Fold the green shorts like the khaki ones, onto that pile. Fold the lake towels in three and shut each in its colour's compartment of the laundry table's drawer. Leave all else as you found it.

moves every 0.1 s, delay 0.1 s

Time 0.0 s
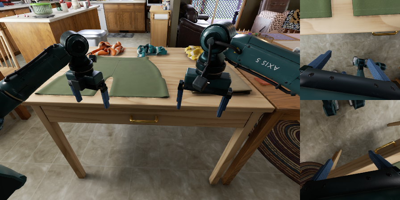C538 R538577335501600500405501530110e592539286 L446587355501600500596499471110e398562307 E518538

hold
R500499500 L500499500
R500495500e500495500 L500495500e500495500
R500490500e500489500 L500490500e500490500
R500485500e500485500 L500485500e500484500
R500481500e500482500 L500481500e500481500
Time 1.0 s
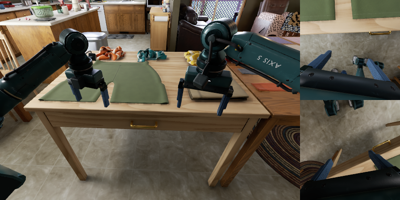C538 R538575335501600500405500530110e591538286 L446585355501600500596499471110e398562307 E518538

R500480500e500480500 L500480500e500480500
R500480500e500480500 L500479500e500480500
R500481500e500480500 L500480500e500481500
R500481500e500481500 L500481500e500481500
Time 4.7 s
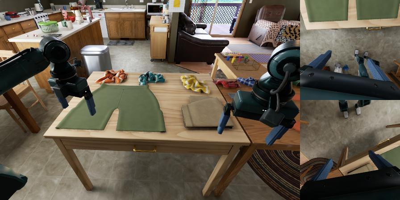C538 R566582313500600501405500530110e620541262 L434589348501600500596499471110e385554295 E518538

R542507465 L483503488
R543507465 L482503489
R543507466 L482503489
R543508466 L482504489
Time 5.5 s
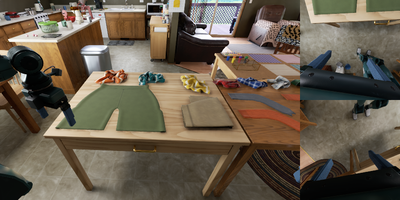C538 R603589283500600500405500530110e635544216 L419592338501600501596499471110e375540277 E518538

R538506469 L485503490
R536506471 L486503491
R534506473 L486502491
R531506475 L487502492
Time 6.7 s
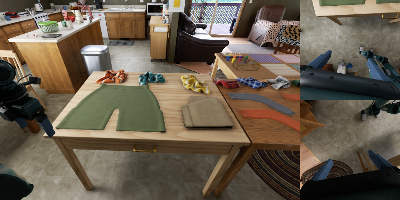C538 R635594258500600500405500530110e627538183 L406595329501600500596499471110e373527263 E518538

hold
B503501502
B512504509
B525510518
B537515527
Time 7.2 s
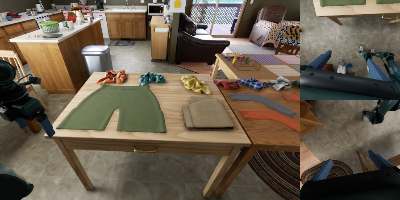C537 R635594258500600500405500530110e627538184 L406594329501600501596499471110e372527264 E518538

R499500503 B547519534
B554522539
B557523542
B557523543
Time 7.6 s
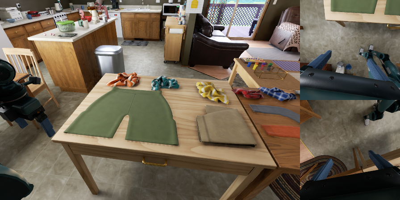C538 R635594258500600500405500530110e627538183 L406594329501600500596499471110e372527263 E518538

B554522540
B549520536
B540516529
B528511521
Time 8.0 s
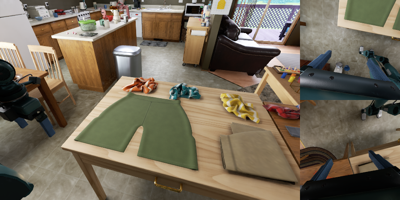C538 R635594258500600500405501530110e627538183 L406595329501600500596499471110e373527263 E518538

B516506512
hold
hold
hold
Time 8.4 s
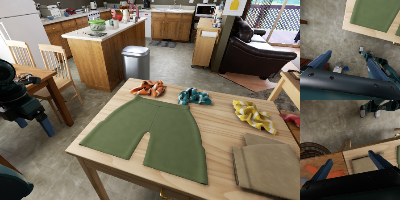C538 R635594258501600500405501530110e627538183 L406595329501600500596499471110e373527263 E518538

hold
hold
hold
hold
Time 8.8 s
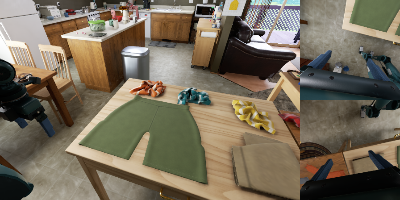C538 R635594258501600500405501530110e627538183 L406595329501600500596499471110e373527263 E518538

E499501
E484509
E460523
E437537
E431540
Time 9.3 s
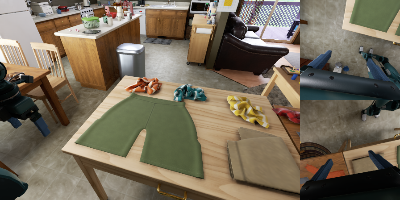C540 R633593266501600500403500525110e629537191 L401594324501600500597499476110e371526256 E515540

E448530
hold
hold
hold
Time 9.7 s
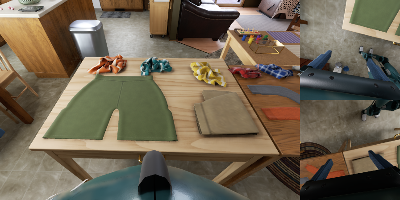C548 R621591298500600500400500501110e635535224 L381591299501600501600499500110e368523226 E501548

hold
hold
hold
L500500500500503499500
L500500500501506499500
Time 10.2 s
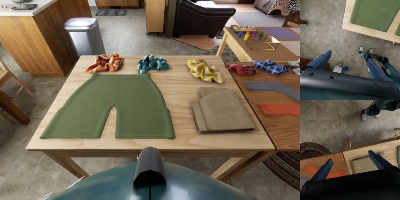C548 R620590299500600500400500500110e635534226 L380591297501600501600499500110e368523224 E500548

L500499500502507499500
L500499499502508498500
L499499499501509498500
L499499499501510498500
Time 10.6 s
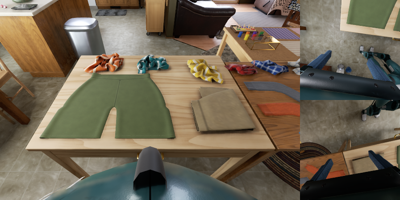C548 R620590299500600500400500500110e635534226 L380591297504600503599497489110e368522223 E500548

L500499500502510498500
L500499500502511497500
L500499499502511497500
L500499499502512498500
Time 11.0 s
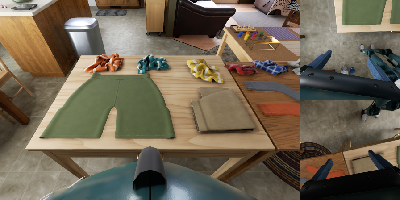C548 R620590299500600500400500500110e635534226 L380590297508600504596494473110e369522222 E500548

L500499499502512498500
L499499500502512497500
L499499499502513497500
L500499499502514497500
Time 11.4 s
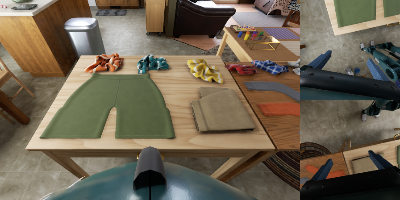C548 R620590299500600500400500500110e635534226 L380590297512599506590491456110e369521220 E500548

L500499499502514497500
L500499499502514497500
L500499499502514497500
L500499498503515497500
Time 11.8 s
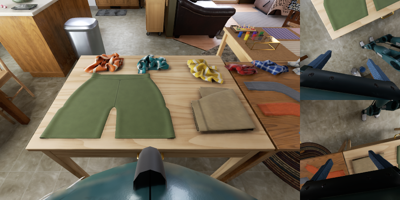C548 R620590299500600500400500500110e635534226 L380589296518598505578489438110e369522219 E500548

L500499498503515497500
L499498499502515497500
L499498499502515497500
L500499498502515496500
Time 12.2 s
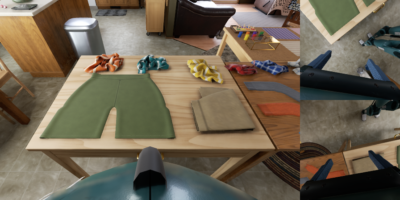C548 R620590299500600500400500500110e635534226 L380589296524597504561489422110e369522219 E500548

L500499498503515496500
L500498499503515497500
L499498498502515497500
L499499498502515497500
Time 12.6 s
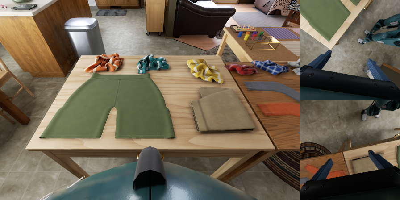C548 R620590299500600500400500500110e635534226 L380588295529596502541489410110e369523219 E500548

L499499498503515497500
L499499498503515497500
L500499498502515497500
L500499498502515497500
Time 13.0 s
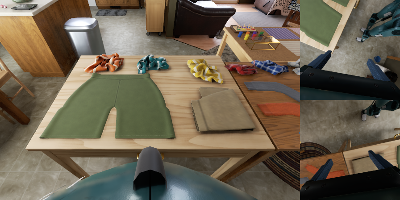C548 R620590299500600500400500500110e635534226 L379587294534594499519492402110e369525220 E500548

L499498498502514497500
L499498498502514497500
L499498498502514497500
L500499499502513497500
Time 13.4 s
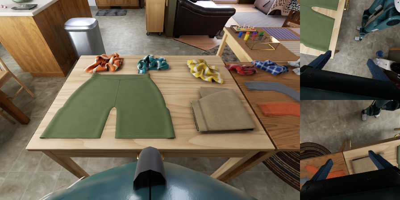C548 R620590299500600500400500500110e635534226 L379587293537593494497495400110e368526222 E500548

L500499498502513497500
L499499498502513497500
L499499498502513497500
L499499498502512497500
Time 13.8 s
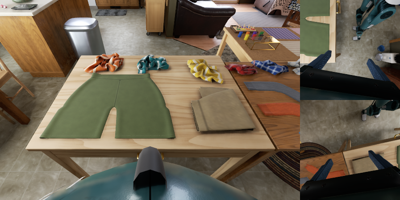C548 R620590299500600500400500500110e635534226 L378586292540591489477498403110e367528224 E500548

L499499499502511498500
L499499498502511498500
L499499498502510498500
L499499499502510498500
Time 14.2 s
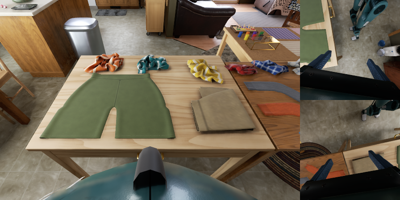C548 R620590299500600500400500500110e635534226 L378586291541590485461502408110e367529225 E500548

L499499499501509498500
L500499499501508498500
L500499499501508498500
L499499499501507499500
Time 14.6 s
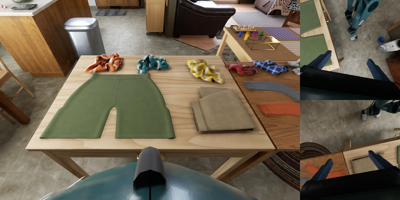C548 R620590299500600500400500500110e635534226 L378585291542589481450505414110e367530227 E500548

hold
hold
hold
B503502504
B513509515
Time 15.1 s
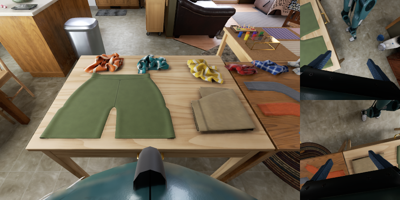C548 R620590299500600500400500500110e635534226 L378585291541589480445506416110e367530227 E500548

B526518529
L498502503500500499500 B535524538
B534524537
B526518528
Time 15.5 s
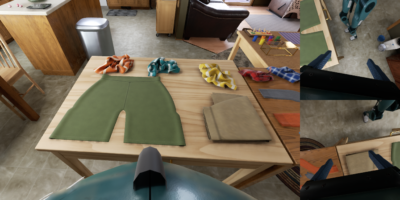C548 R620591299500600500400500500110e635534225 L378585291541589480446507416110e367530227 E500548

B512508514
L502498497
B499500500
B501501501
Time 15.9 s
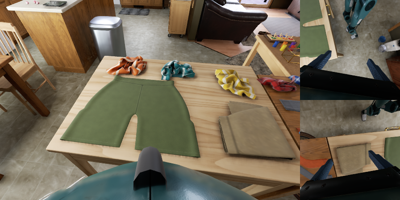C548 R620590299501600500400501500110e635534226 L378585291542589480446507416110e367530227 E500548

B503502503
B504502504
B505503505
B506504506
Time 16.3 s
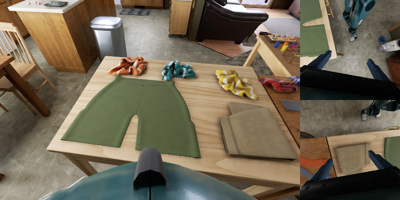C548 R620590299501600500400501500110e635534225 L378585291542589480446507416110e367530227 E500548

B506504507
B507504507
B507505508
B508505508
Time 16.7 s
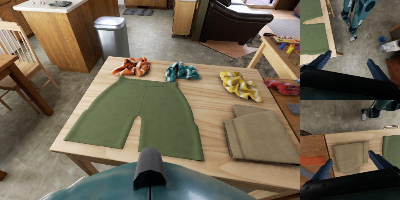C548 R620590299501600500400501500110e635534226 L378585291542589480446507416110e367530227 E500548

B508506509
B508506509
B508506510
B509505510
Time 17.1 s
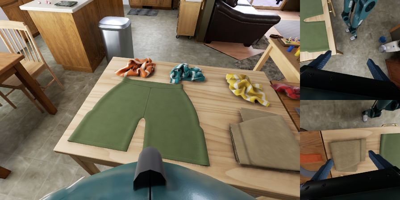C548 R620590299500600500400500500110e635534226 L378585291542589480446507416110e367530227 E500548

B509506510
B509506510
B509506510
B509506509
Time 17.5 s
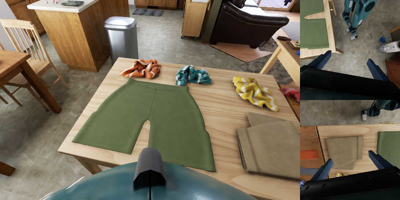C548 R620591299500600500400500500110e635534226 L378585291542589480446507416110e367530227 E500548

B509506509
B508505509
B508505509
B507505508
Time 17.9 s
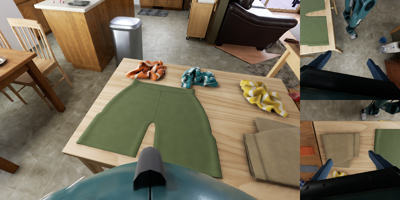C548 R620590299501600500400501500110e635534226 L378585291542589480446507416110e367530227 E500548

B507504507
B506504506
B505504506
B504503505
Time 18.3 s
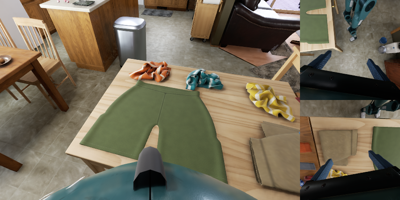C548 R620591299500600500400500500110e634534226 L378585291542589480446507416110e366530227 E500548

B504502504
B504502503
B503502503
hold
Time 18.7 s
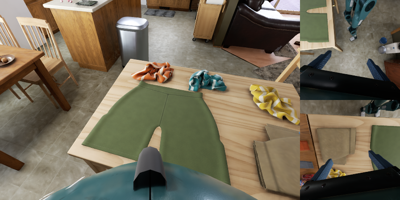C548 R620591299500600500400500500110e635534226 L378585291542589480446507416110e366530227 E500548

hold
hold
hold
B501501501
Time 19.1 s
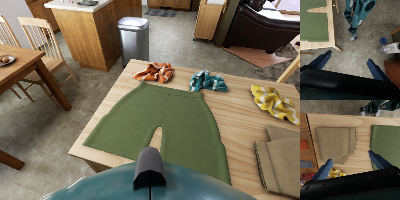C548 R620590299500600500400500500110e635534226 L378585291542589480446507416110e367530227 E500548

B501501502
B502501502
B502501502
B502501502
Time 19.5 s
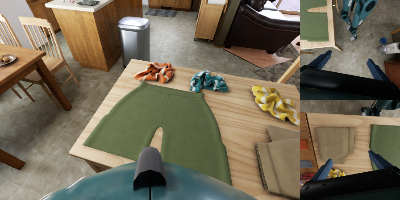C548 R620590299501600500400501500110e635534226 L378585291542589480446507416110e367530227 E500548

B502501502
B502502503
B503502503
B503502503
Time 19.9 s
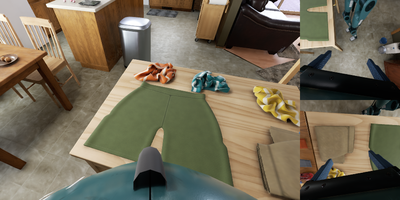C548 R620590299500600500400500500110e635534226 L378585291542589480446507416110e367530227 E500548

B503502503
B504502504
B504502504
B504503505
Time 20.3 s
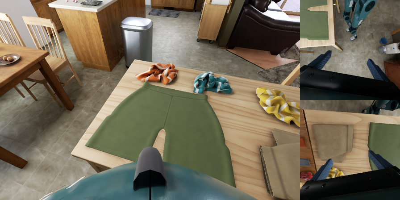C548 R620590299500600500400500500110e635534226 L378585291542589480446507416110e367530227 E500548

B504503505
B504503505
B504503504
B496498496
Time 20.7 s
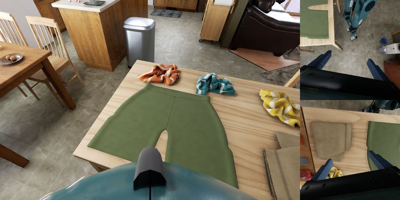C548 R620590299501600500400501500110e635534226 L378585291542589480446507416110e367530227 E500548

B490496490
B492496491
hold
hold
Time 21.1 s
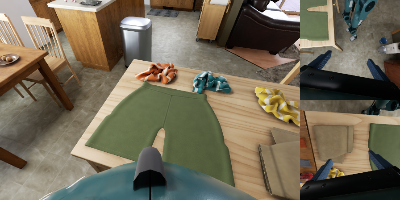C548 R620590299500600500400500500110e635535226 L378585291542589480446507416110e366530228 E500548

hold
hold
hold
hold
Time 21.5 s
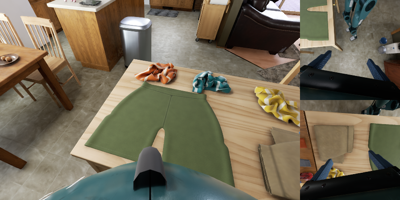C548 R620590299500600500400500500110e635534226 L378585291542589480446507416110e367530227 E500548

hold
hold
hold
hold
hold
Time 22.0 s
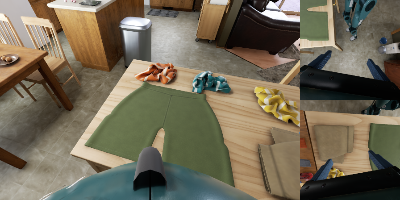C548 R620590299500600500400500500110e635534226 L378585291542589480446507416110e367530227 E500548

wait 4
B498499498
B496497496
B495497495
B497498496
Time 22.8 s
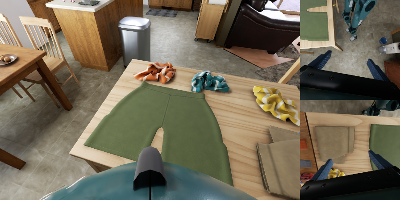C548 R620590299501600500400501500110e635534226 L378585291542589480446507416110e367530227 E500548

R500501500 L500502500 B502501502
R499506501e500506500 L499507501e500506500
R499514501e500515501 L499514501e500514500
R500521500e500520500 L500520500e500520500
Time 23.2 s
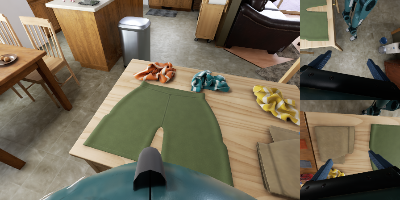C548 R620591299501600500400501500110e635533225 L378586291542589480446507416110e367529227 E500548

R501526499e500521500 L501525499e500522500
R500525500e500521500 L500525500e500522500
R500522500e500521500 L500523500e500521500
R500520500e500520500 L500520500e500520500
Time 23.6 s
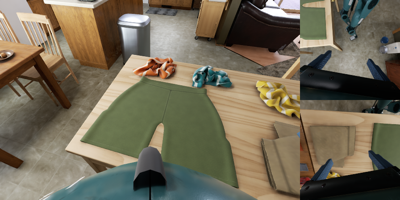C548 R620592299501600500400501500110e635533226 L378587291542589480446507416110e367529227 E500548

R500520500e500520500 L500520500e500520500
R500520500e500521500 L500520500e500521500
R500520500e500521500 L500520500e500521500
R500517500e500521500 L500517500e500520500
